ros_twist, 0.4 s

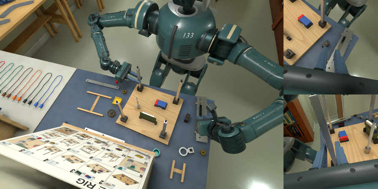R 306 -101 120, -16 95 -26, 99 16 0, 21. L 371 272 185, -50 -40 -77, -63 78 0, 17. Base. Camera 697 226 805, -40 -33 -86, -55 83 -6

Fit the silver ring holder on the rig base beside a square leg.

right_twist: {linear: {x: -0.009, y: -0.072, z: 0.020}, angular: {x: 0.00, y: 0.00, z: 0.00}}
right_gripper: {position: 0.021}
left_twist: {linear: {x: 0.000, y: 0.000, z: 0.000}, angular: {x: 0.00, y: 0.00, z: 0.00}}
left_gripper: {position: 0.017}
cmd_vel: {linear: {x: 0.000, y: 0.000}, angular: {z: 0.000}}
